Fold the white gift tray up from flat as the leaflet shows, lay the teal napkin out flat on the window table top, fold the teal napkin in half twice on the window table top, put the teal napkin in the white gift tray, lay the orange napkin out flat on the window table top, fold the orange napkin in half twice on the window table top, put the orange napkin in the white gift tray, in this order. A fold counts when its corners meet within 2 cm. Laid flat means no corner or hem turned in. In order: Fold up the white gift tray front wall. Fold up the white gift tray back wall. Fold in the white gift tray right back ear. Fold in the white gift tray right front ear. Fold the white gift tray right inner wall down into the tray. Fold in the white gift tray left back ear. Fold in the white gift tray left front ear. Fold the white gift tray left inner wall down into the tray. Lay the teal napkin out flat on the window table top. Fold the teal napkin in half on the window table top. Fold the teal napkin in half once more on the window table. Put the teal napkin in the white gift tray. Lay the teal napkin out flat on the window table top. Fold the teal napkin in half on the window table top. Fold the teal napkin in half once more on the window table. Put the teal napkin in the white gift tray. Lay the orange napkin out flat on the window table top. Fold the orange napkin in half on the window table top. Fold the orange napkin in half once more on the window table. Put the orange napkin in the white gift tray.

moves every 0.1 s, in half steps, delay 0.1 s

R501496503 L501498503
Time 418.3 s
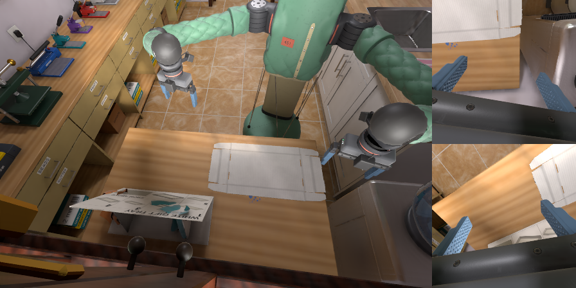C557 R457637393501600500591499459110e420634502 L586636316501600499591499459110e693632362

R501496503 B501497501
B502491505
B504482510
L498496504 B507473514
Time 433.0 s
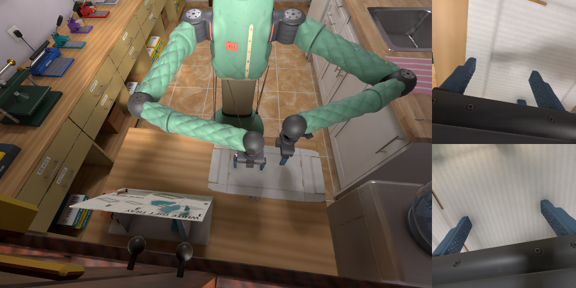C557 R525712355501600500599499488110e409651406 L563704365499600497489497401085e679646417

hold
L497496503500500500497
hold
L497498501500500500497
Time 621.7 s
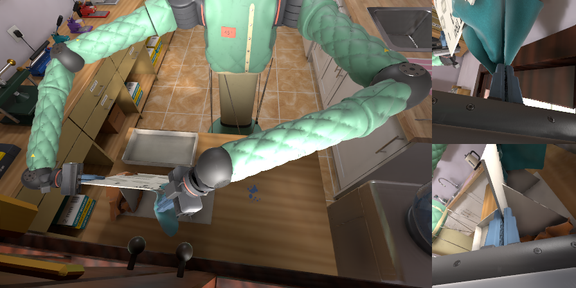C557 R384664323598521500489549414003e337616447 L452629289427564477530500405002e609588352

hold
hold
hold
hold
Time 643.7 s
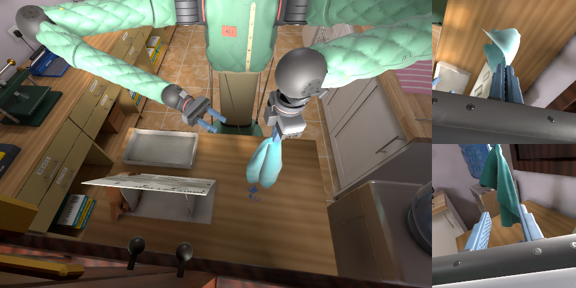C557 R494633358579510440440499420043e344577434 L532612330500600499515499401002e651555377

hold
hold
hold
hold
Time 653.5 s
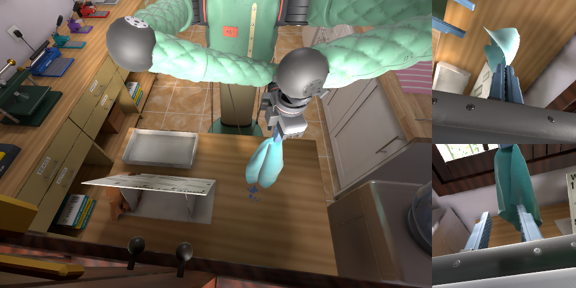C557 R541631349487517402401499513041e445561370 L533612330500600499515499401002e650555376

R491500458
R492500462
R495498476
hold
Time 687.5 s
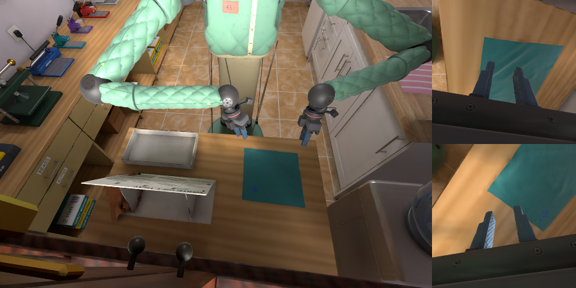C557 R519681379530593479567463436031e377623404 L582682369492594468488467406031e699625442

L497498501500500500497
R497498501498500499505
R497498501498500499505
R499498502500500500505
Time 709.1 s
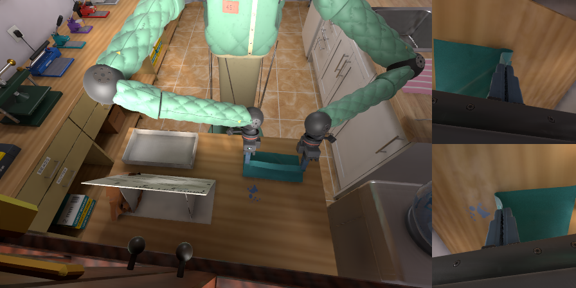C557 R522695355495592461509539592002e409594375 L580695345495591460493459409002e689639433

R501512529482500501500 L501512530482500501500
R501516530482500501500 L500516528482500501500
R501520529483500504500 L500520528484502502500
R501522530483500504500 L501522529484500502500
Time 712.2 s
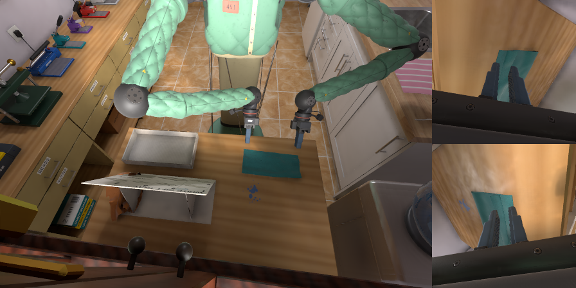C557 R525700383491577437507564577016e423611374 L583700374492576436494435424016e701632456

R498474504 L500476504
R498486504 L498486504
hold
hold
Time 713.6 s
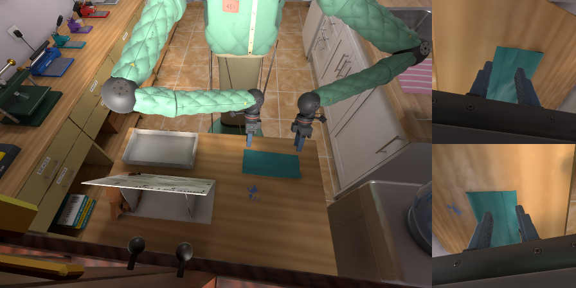C557 R526699379493591458509542590044e416605375 L581699371494590457492456410044e698633448

R505506483533500494509e483490504 L490504487534500496509
R505506483533500494500 L491504485534500496500
R503506482532500496507 L489506485532500496507
R503508482532500496500 L491506485532500496500
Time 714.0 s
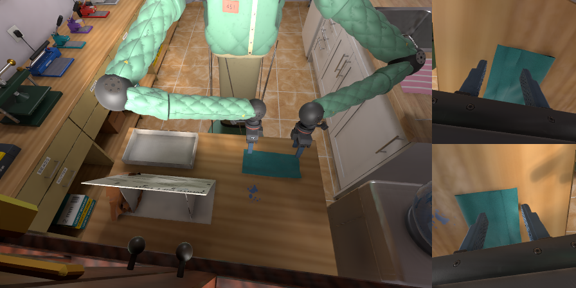C557 R527701375497598481510519598061e412603376 L580701367497598480492480402060e692638439

R503510482532500496500 L490510487532500496500
R502516486530500495500 L492518488530500495500
R497524490527500496500 L496526490527500496500
R496522494521500496500 L497522492522500498500
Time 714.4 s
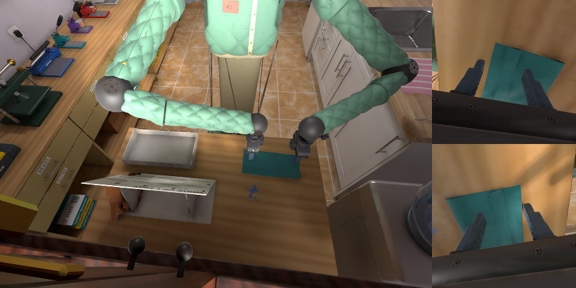C557 R528704371500600504510496599060e410605377 L578704364500600503491503400060e685643430

R498518495516500498500 L495516496516500498500
L496506498507500499500
R499500502503500499500 L497500501
R497498503 L499498502500500500500
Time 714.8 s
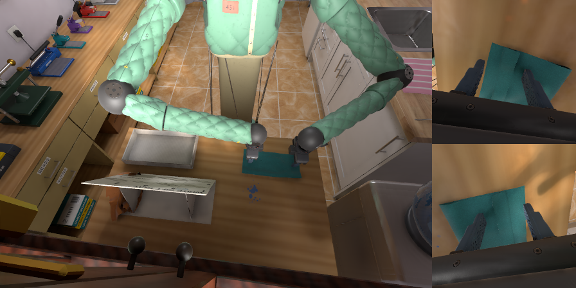C557 R527708369501599514510486599060e410609378 L577708362501599513491513401060e681646427

hold
hold
hold
L500498500
hold
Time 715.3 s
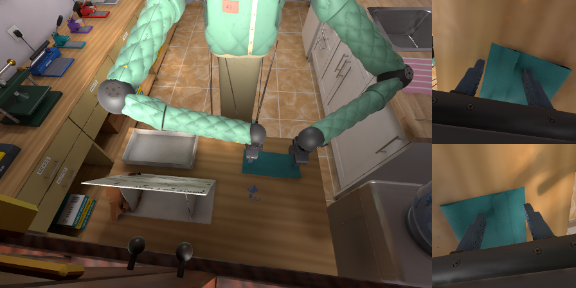C557 R527708369501599515510485598060e410609378 L577708362501599513491513401060e680647427

hold
hold
R498500506 L500498504
R497502507 L501500507
R499504508e510502496 L503500508
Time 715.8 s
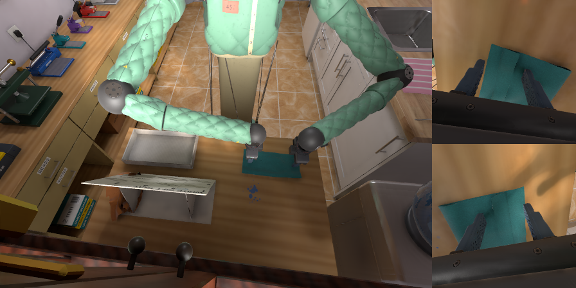C557 R527708370501599515510485598060e410609378 L578708362501599513491513401060e681646427

R501504509 L503500508
R501502509 L503502510
R499500508 L501500509
R498500506 L500500506
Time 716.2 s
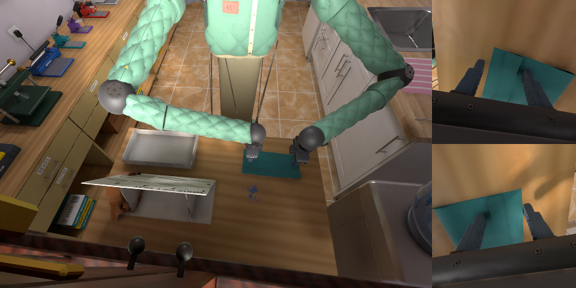C557 R527709371501599514510485598060e410609378 L579709364501599513491513401060e682646428

L498498504
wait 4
L498496504
hold
hold
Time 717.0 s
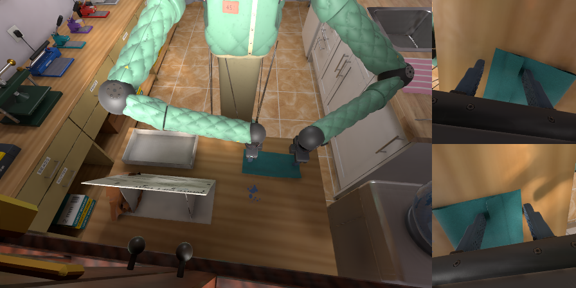C557 R527710371501599514510485598060e410610378 L579709364501599513491513401060e682646428

hold
R500498504 L498496504
R501498507 L500496506
R500498511 L501496509
R500496511 L501496513
R500494511 L499496513
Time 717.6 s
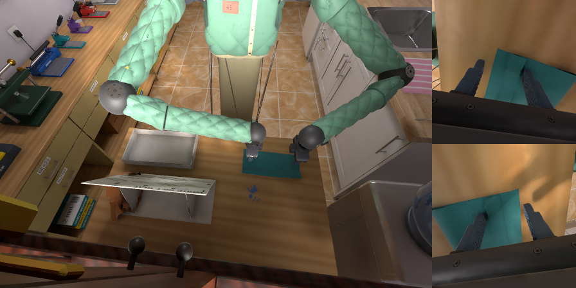C557 R528710372501599514510485598060e410610378 L579709365501599513491513401060e682646429

R500492511 L498494510
R500490511 L499492508
R499490508 L499490508
R499490508 L498490510
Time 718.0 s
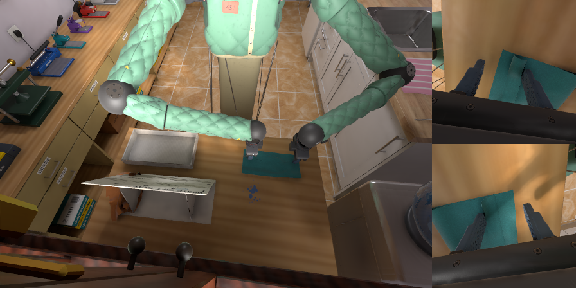C557 R528709374501599514510486598060e410610378 L579708367501599513491513401060e683645430

R500492511 L498490510
R500492511 L499492508
L500494506
R498494504
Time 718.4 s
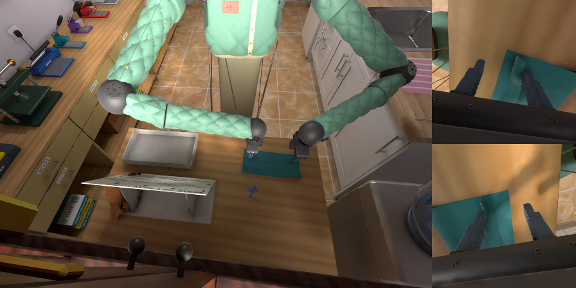C557 R528707376501599514510486598060e410609378 L579707369501599513491513401060e684645430

hold
L499496502
hold
R498498504
R499498508 L499496508
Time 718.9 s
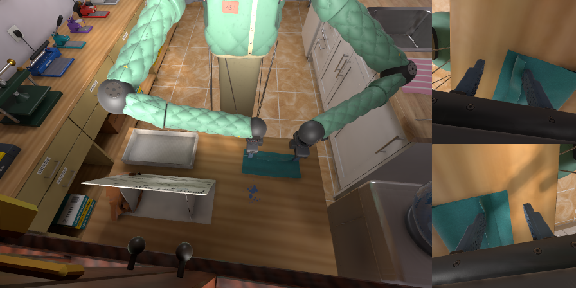C557 R528707376501599514510485598060e410609378 L579707369501599513491513401060e684644430

R498498514 L499496513
R500498522 L501498520
R501500524 L503498525
R502500527 L504500527
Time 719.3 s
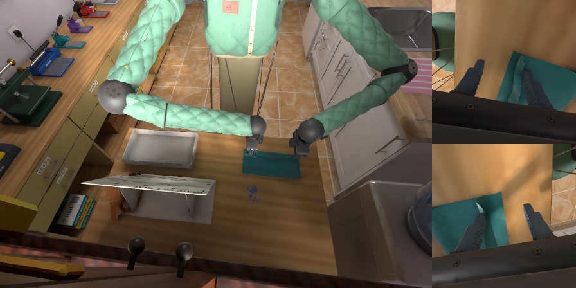C557 R528707379501599514510485598060e409610378 L580707372501599513491513401060e685644431

R502500527 L503500529
R502500527 L501500529
R503496525 L501494524
R501488520 L501486520
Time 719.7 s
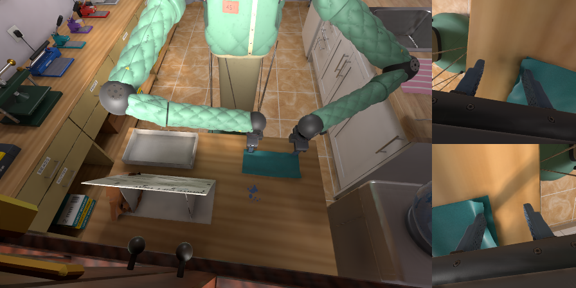C557 R529708384501599514510486598060e410611379 L580707377501599513491513401060e687643434

R498480514e504488495 L500480515
R497476507 L498476510
R497474501 L497472503
R498472499 L496472498
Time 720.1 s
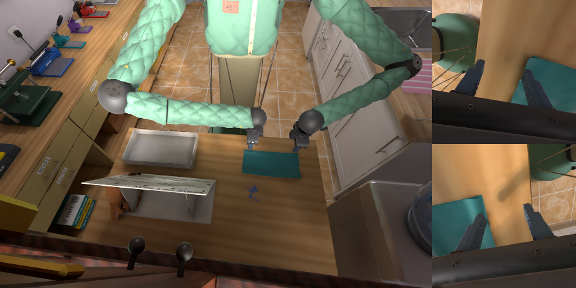C557 R529704386501599514510486598060e410609378 L581703380501599513491513401060e689641435

R498472499 L497472497
R498472499 L498474499
R498476499 L497476501
R498480499 L497480501
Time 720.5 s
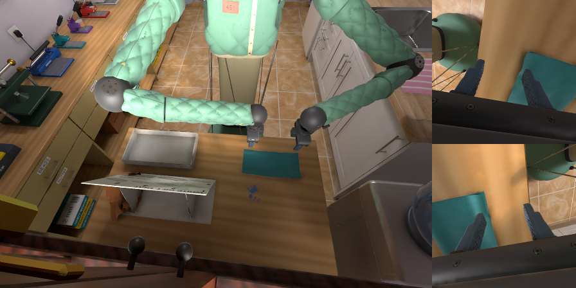C557 R529698386502599514510486598060e409606378 L580698379501599513491513401060e689639434

R497486501 L498486499
R499490502 L498490499
hold
hold
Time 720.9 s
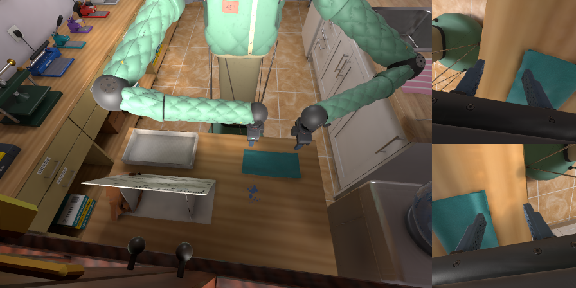C557 R529696385501599515510485598060e408605378 L580696378501599513491513401060e689639433

hold
R505496498499508502503 L513488499498500499503
R512492492499518502496 L527478496498500499496
R523490486498528504500 L543468494498500499500
R527490481497534503491 L551464492496500500490
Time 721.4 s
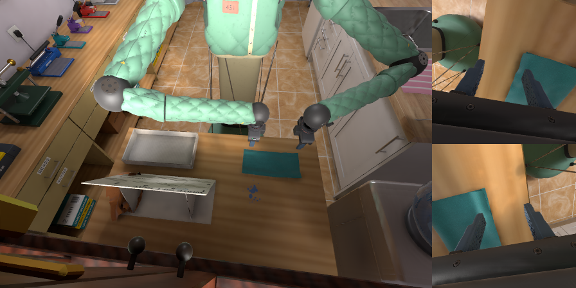C557 R531695384501599514516486598063e410605377 L583694378501599512491512401063e691636434

R532490479497536503500e532504489 L556458488
R532490479497536503497 L556456490496500500500
R533488477498536506500 L558458489
R531488478498538506500 L561458488496498500495
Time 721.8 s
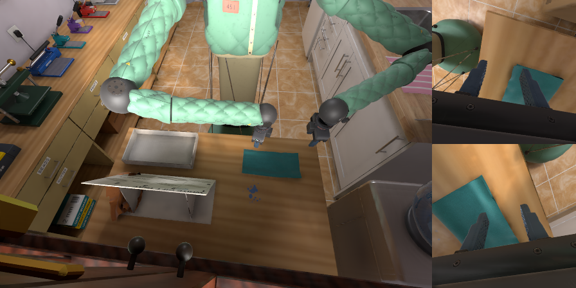C557 R538694380502599512540488591051e415606375 L595686375501600509491509401053e699623439

R531488478497536503500 L559458487
R530490480497536503495 L556458490496500500500
R530490480497536503500 L555456492496500500500
R530490480497536503500 L552454493496500500494
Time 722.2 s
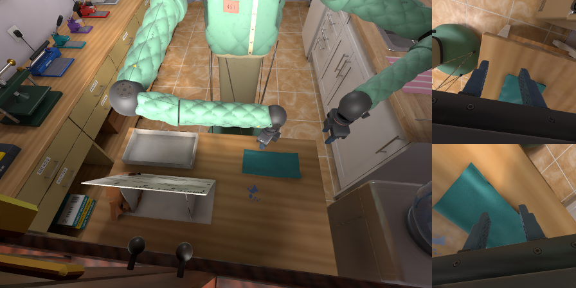C557 R545692374502599510564491576046e421608374 L608678372500600507492507401048e706609445

R531490478497536503500e539504490 L552456493496500500500
R532492479497536503495 L552458493496500500496
R539502477496536505500 L552456493496500500500
R547514476496536505497 L554454494496500500497
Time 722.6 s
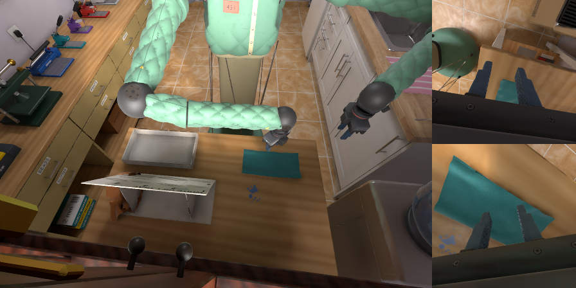C557 R552691370501600507582495556041e428608372 L620669370500600503492503400038e711594452

R550520477496536505500 L552458495496500500500
R553520476494536504500 L549460496496500500500
R551518475494536504500e569518495 L538468498
R550518477494536504495 L526476500498498499500
